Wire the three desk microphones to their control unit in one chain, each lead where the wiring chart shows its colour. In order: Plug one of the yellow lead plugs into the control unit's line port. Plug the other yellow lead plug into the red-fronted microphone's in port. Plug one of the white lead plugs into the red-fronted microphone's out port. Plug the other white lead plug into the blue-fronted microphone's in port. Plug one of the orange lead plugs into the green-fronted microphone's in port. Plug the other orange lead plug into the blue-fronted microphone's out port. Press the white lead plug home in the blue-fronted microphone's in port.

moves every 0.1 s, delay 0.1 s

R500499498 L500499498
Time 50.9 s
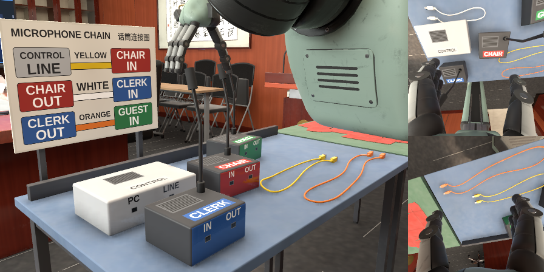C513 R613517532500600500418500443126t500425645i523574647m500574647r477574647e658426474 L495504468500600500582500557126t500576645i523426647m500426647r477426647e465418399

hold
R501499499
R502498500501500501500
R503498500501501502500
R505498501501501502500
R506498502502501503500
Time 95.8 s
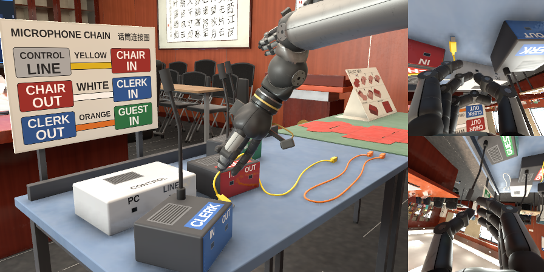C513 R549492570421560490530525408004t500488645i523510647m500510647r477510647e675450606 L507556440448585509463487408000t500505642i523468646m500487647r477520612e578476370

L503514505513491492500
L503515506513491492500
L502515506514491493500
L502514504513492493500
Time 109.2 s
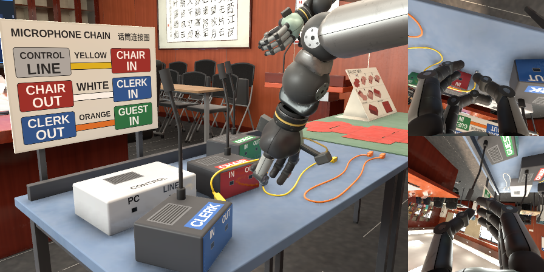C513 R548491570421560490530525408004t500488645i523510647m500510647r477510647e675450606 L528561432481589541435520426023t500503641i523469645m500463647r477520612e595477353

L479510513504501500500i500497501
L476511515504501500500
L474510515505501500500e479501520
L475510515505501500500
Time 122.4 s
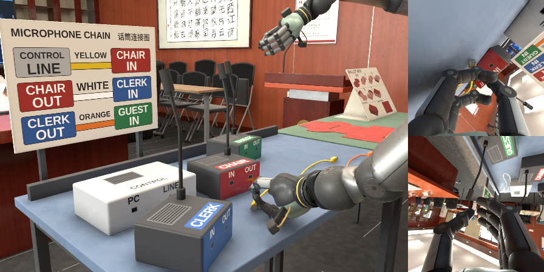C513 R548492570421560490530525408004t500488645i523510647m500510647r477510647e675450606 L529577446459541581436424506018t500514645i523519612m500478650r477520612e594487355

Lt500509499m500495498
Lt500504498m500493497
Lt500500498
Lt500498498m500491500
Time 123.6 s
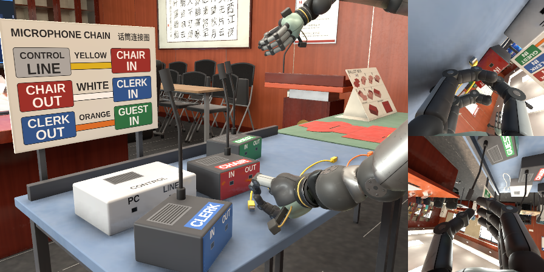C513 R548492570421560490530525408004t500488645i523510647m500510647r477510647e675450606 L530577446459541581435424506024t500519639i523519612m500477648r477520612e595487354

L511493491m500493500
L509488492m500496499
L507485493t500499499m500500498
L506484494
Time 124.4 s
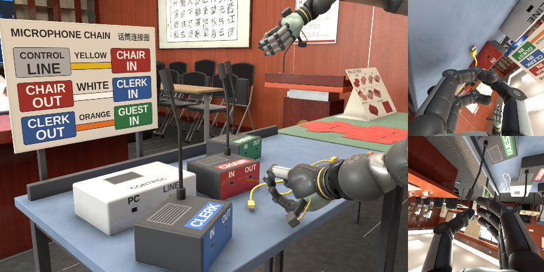C513 R548491570421560490530525408004t500488645i523510647m500510647r477510647e675450606 L536570439458541581436424506027t500518639i523519612m500474647r477520612e604481347

hold
hold
L502495500503498502500
L502490500505496505500
L503486499508494508500
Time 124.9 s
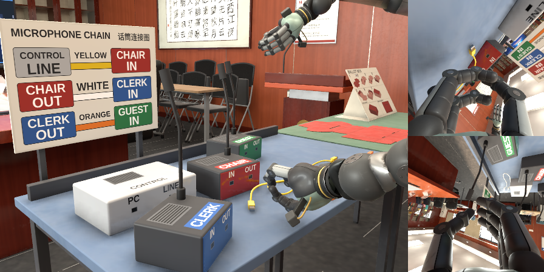C513 R548492570421560490530525408004t500488645i523510647m500510647r477510647e675450606 L536569439457539581436423504026t500518638i523519612m500474647r477520612e604481347

L503484499510492509500
L503483499510492509500
L503483499509492508500
L502487502502496503500
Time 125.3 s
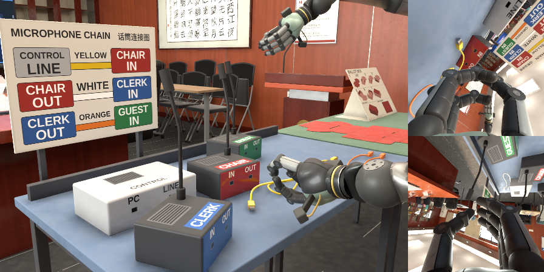C513 R548491570421560490530525408004t500488645i523510647m500510647r477510647e675450606 L537562438445523580446417487026t500518638i523519612m500474647r477520612e604483347

L501492505494500496500
L499495507489503491500
L499496508487504489500
L499496507486504488500
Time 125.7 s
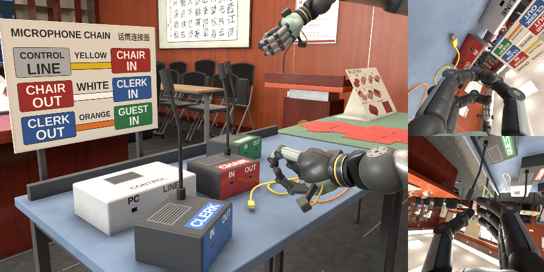C513 R548492570421560490530525408004t500488645i523510647m500510647r477510647e675450606 L536559440445529578444418491026t500518638i523519612m500474647r477520612e608480345

L499496507486505488500
L498496507485505488500
L498497506485505488500
L499498507485505488500
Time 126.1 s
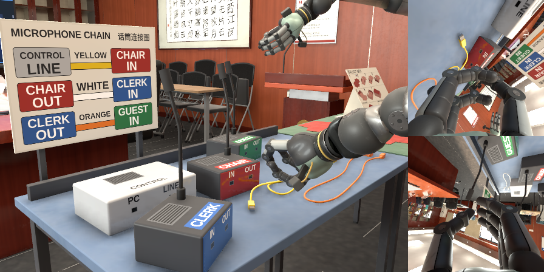C513 R548491570421560490530525408004t500488645i523510647m500510647r477510647e675450606 L535558443457554572430429511026t500518638i523519612m500474647r477520612e610477344

L498498508485505488500
L498497508486504488500
L498497508486504488500
L499497509485505488500
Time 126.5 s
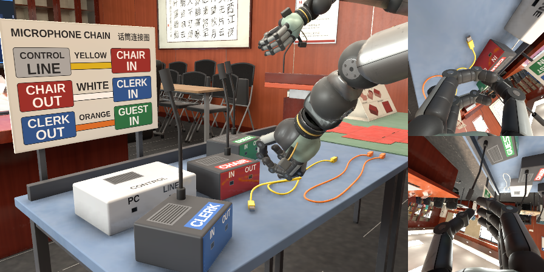C513 R548492570421560490530525408004t500488645i523510647m500510647r477510647e675450606 L535558446472574561421446529026t500518638i523519612m500474647r477520612e602478348

L499498509485505488500
L498498509485504488500
L498498509485504488500
Re500501500 L499498509485505488500e460491544
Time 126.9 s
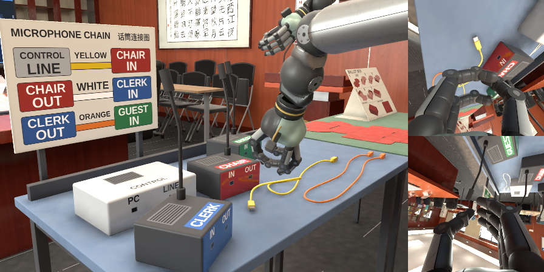C513 R548492570421560490530525408004t500488645i523510647m500510647r477510647e675450606 L534557449490589545416468544026t500518638i523519612m500474647r477520612e587479360

L499499509485505488500e463487547
L498499509485504488500e465485550
L499499509486505488500e469481554
L499499508486505489500e474480555
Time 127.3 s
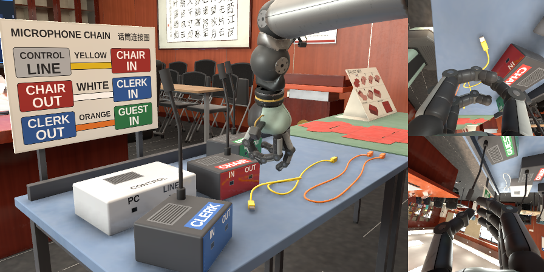C513 R548491570421560490530525408004t500488645i523510647m500510647r477510647e675450606 L533557452509596525416495554026t500518638i523519612m500474647r477520612e572474379

L499499506487504490500e480482553
L499498505490503492500e486488545
L500497504493502495500e491492535
hold
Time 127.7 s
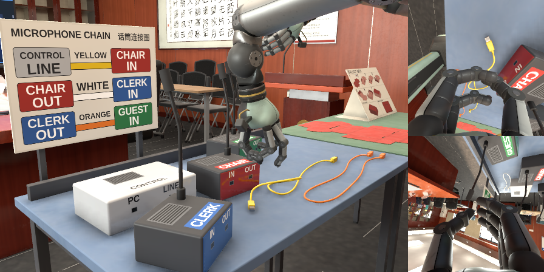C513 R548492570421560490530525408004t500488645i523510647m500510647r477510647e675450606 L532557455525597506420517558026t500518638i523519612m500474647r477520612e564466399

L501500500
hold
hold
hold
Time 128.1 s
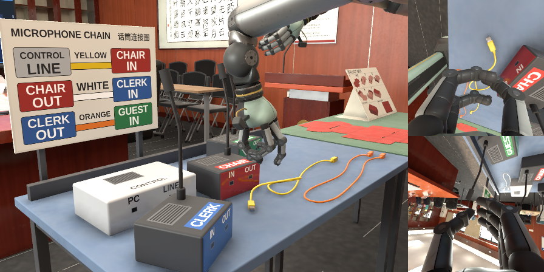C513 R549491570421560490530525408004t500488645i523510647m500510647r477510647e675450606 L532557455527596503421520558026t500518638i523519612m500474647r477520612e563465404

Lt500497499i500496507m500489500
Li500491511
Li500490511
Li500489510m500496500
Lt500499500i500489509
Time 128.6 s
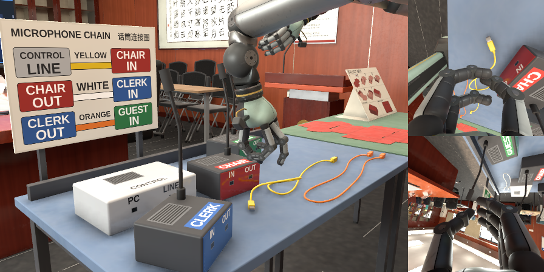C513 R548492570421560490530525408004t500488645i523510647m500510647r477510647e675450606 L532557455527596503421520558034t500516638i523512621m500464647r477520612e563465404

Li500488509
Lt500502502i500487508
Lt500507505i500487508
Li500486507
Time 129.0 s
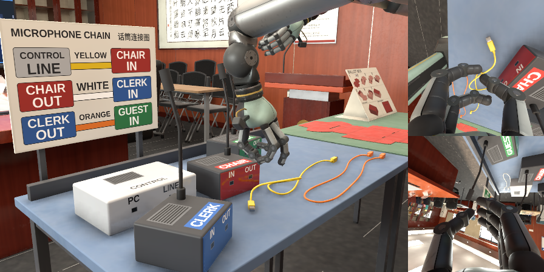C513 R548492570421560490530525408004t500488645i523510647m500510647r477510647e675450606 L532557455527596503421520558035t500516639i523499632m500463647r477520612e563465404

Lt500505504i500486506
Li500485505
Li500485504
Lt500491500i500500503
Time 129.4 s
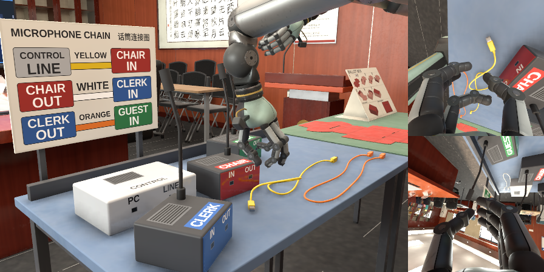C513 R548492570421560490530525408004t500488645i523510647m500510647r477510647e675450606 L532557455527596503421520558042t500523645i523482641m500463647r477520612e563465404

Lt500481497i500486503
Lt500481497i500486503
Lt500487497i500485502
Li500492501
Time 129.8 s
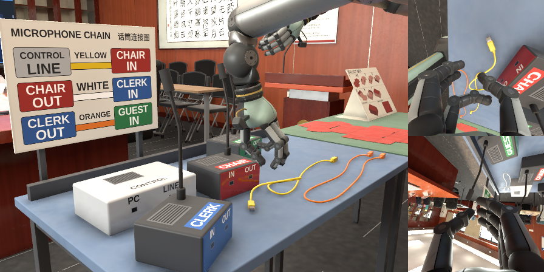C513 R548492570421560490530525408004t500488645i523510647m500510647r477510647e675450606 L532557455527596503421520558028t500509643i523467645m500463647r477520612e563465404

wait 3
Li500499500
hold
hold
Li500512501
hold
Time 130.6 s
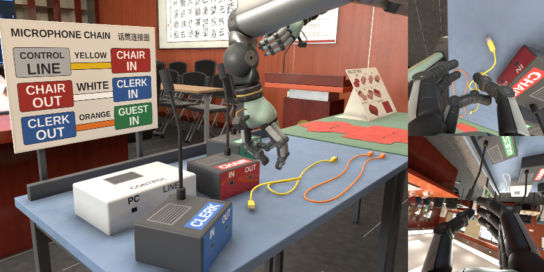C513 R548492570421560490530525408004t500488645i523510647m500510647r477510647e675450606 L532557455527596503421520558022t500503642i523459646m500463647r477520612e563465404

Li500512500
hold
hold
hold
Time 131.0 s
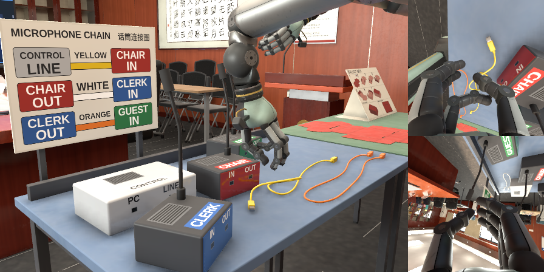C513 R548492570421560490530525408004t500488645i523510647m500510647r477510647e675450606 L532557455527596503421520558022t500503642i523472647m500463647r477520612e563465404

hold
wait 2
L502501503499504503500e499496506
L502504506499508506500e500490507
L503505508499512508500e500489508
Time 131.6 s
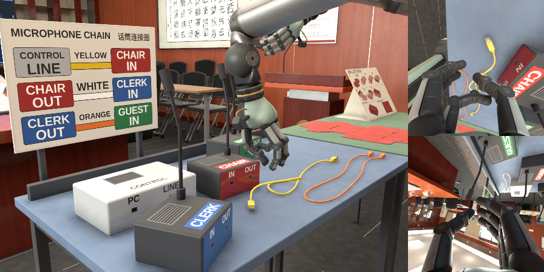C513 R548491570421560490530525408004t500488645i523510647m500510647r477510647e675450606 L532558456524597501423519561022t500503642i523473647m500463647r477520612e563465404

L503506508499514510500e500492506
L503507509499514511500
L503508508499514510500
L502508509499514510500
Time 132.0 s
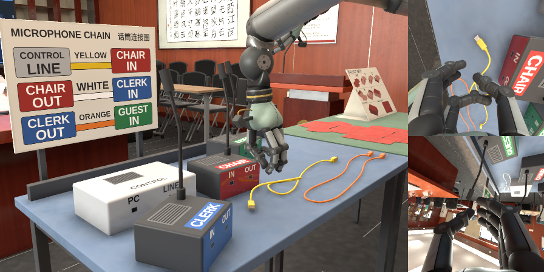C513 R549491570421560490530525408004t500488645i523510647m500510647r477510647e675450606 L533561460510599496435509575022t500503642i523473647m500463647r477520612e564461405

L502509509499514511500
L503509509499515511500
L504508508499515510500
L503508509499514510500
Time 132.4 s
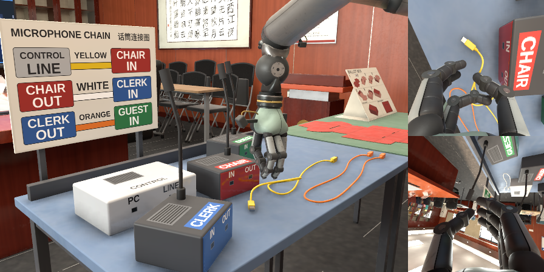C513 R548492570421560490530525408004t500488645i523510647m500510647r477510647e675450606 L533565463495600494450503586022t500503642i523473647m500463647r477520612e563461406

L502508510499514510500
L501511509499513509500
L500514507500509507500
L500516505500505504500e497517504
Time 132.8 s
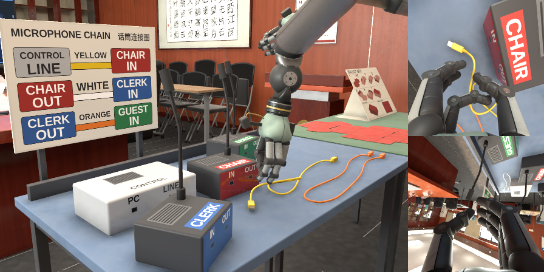C513 R549492570421560490530525408004t500488645i523510647m500510647r477510647e675450606 L533570468479598495470498595022t500503642i523473647m500463647r477520612e563462409

L500513503e497518504
L501508501
L501502500
hold
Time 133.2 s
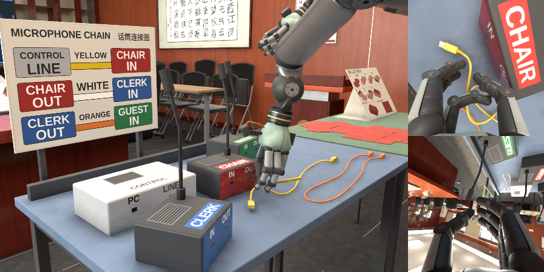C513 R548492570421560490530525408004t500488645i523510647m500510647r477510647e675450606 L533575469476597496473497596022t500503642i523473647m500463647r477520612e562467410

hold
hold
L500501500
L500502500
hold
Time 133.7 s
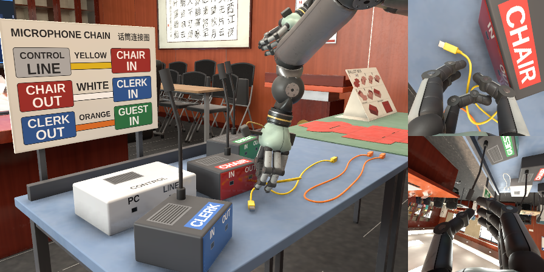C513 R549492570421560490530525408004t500488645i523510647m500510647r477510647e675450606 L533575469476597496473497596022t500503642i523473647m500463647r477520612e562467410

L501500500
hold
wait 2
Lm500511501
Lm500509502
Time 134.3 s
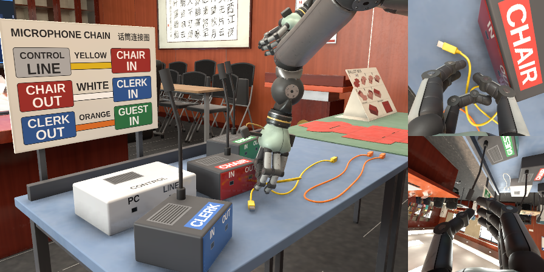C513 R548492570421560490530525408004t500488645i523510647m500510647r477510647e675450606 L533576469476597496473497596022t500503642i523473647m500463647r477520612e562468410

Lm500509501
Lm500511500
Lm500512499
Lm500512499
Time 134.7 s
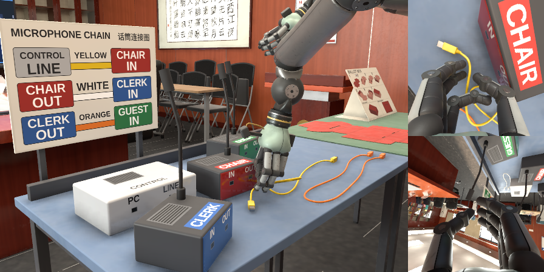C513 R548492570421560490530525408004t500488645i523510647m500510647r477510647e675450606 L533576469476597496473497596009t500503642i523473647m500476648r477520612e562468410

Lm500512498
Lm500512498
hold
hold
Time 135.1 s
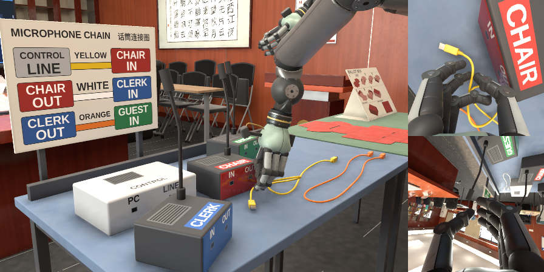C513 R548492570421560490530525408004t500488645i523510647m500510647r477510647e675450606 L533576469476597496473497596000t500504642i523473647m500487647r477520612e562468410

hold
hold
L505500493506503502500
L509501487512505503500
L510501484514506503500
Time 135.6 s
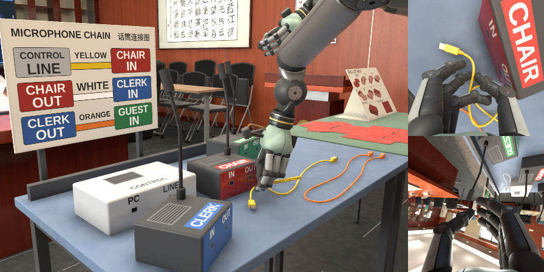C513 R548492570421560490530525408004t500488645i523510647m500510647r477510647e675450606 L534576468475597502476491597000t500505642i523473647m500488648r477520612e562468406

L510501484515506504500
L510502485515506504500
L510502486515506503500
L509501486515506503500e532518450
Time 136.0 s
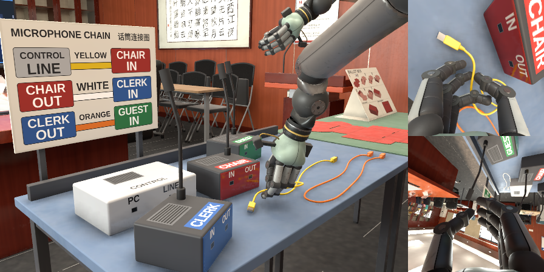C513 R549491570421560490530525408004t500488645i523510647m500510647r477510647e675450606 L538577462471592525485469594000t500505642i523473647m500488648r477520612e571472382

L509501485515506503500e535518456
L509501484515506504500e535514461
L509500485515506504500
L509502487514506504500
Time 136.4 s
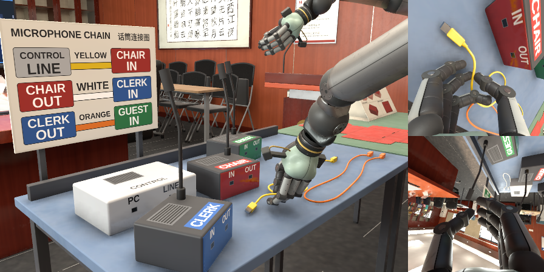C513 R548491570421560490530525408004t500488645i523510647m500510647r477510647e675450606 L541577456470583547495449586000t500505642i523473647m500488648r477520612e585478362

L508502489512505503500
L505501494507503502500
L502500498
hold
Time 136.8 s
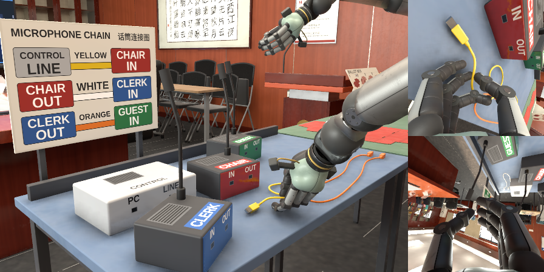C513 R548491570421560490530525408004t500488645i523510647m500510647r477510647e675450606 L543578452470574560502438578000t500505642i523473647m500488648r477520612e594481354

hold
hold
hold
Lt500495497
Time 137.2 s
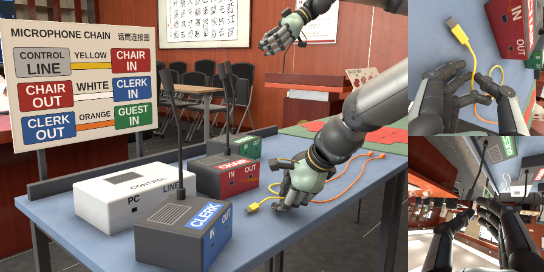C513 R548492570421560490530525408004t500488645i523510647m500510647r477510647e675450606 L543578452470575560502438578000t500505642i523473647m500488648r477520612e594481354

hold
hold
hold
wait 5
L502499495502505501500
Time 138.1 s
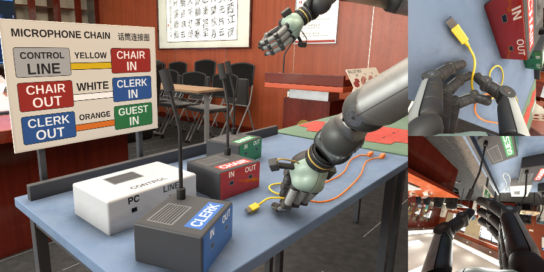C513 R548492570421560490530525408004t500488645i523510647m500510647r477510647e675450606 L543578452470575560502438578000t500504642i523473647m500488648r477520612e594481354

L503499491505510502500
L504499489506512503500
L504499490506512503500
L503499491506512503500
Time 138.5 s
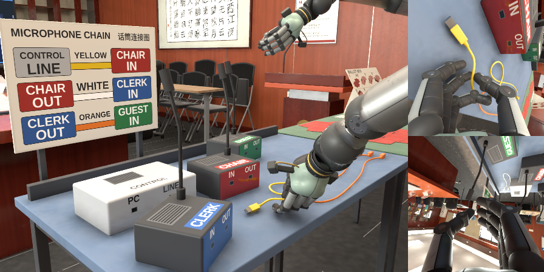C513 R548492570421560490530525408004t500488645i523510647m500510647r477510647e675450606 L544578450476570567513434574000t500504642i523473647m500488648r477520612e597481351

L502499493506511503500
L502499496
L502499499501502500500
hold
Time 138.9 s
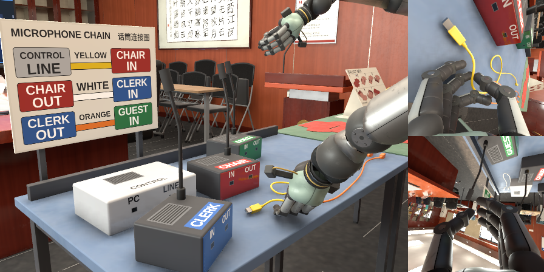C513 R548492570421560490530525408004t500488645i523510647m500510647r477510647e675450606 L545578447484564575525429566000t500504642i523473647m500488648r477520612e599481351

hold
hold
Lt500518503m500496499
hold
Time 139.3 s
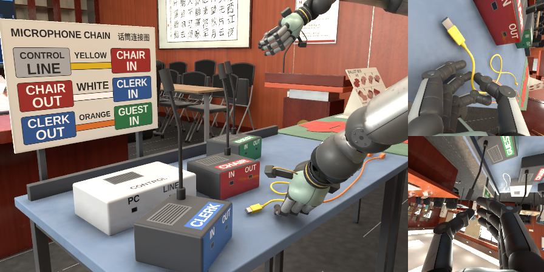C513 R548492570421560490530525408004t500488645i523510647m500510647r477510647e675450606 L545578447485564575525429566000t500504642i523473647m500488648r477520612e598481351

Lt500517503
Lt500509501
hold
hold
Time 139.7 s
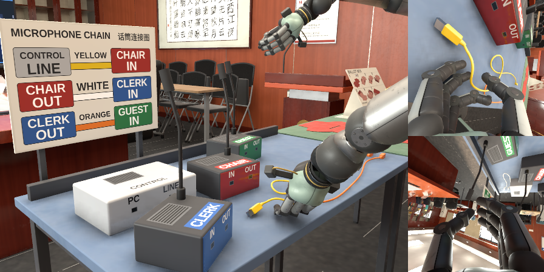C513 R548492570421560490530525408004t500488645i523510647m500510647r477510647e675450606 L545578447484564575525429566019t500521645i523473647m500484647r477520612e598481351

hold
hold
hold
L499497494499499500500
L498494489499498499500
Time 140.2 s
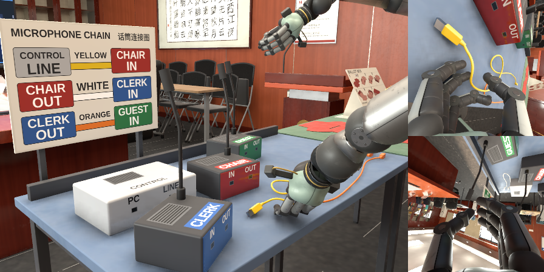C513 R548492570421560490530525408004t500488645i523510647m500510647r477510647e675450606 L545578447484564575525429566021t500523645i523473647m500484647r477520612e598481351

L500492493496494496500
L503491500493490494500
L504489505492489493500
L505488506492488492500
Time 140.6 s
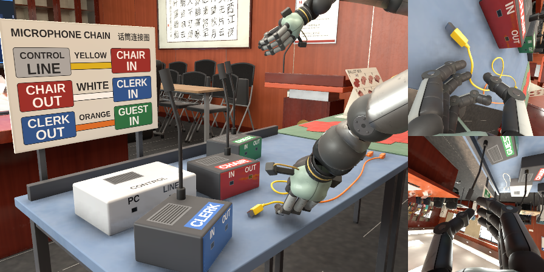C513 R548491570421560490530525408004t500488645i523510647m500510647r477510647e675450606 L545575444482569570515432572021t500523645i523473647m500484647r477520612e602480349

L504488506492488492500
L504489505491488492500
L504488506491488492500
L504488506492487492500
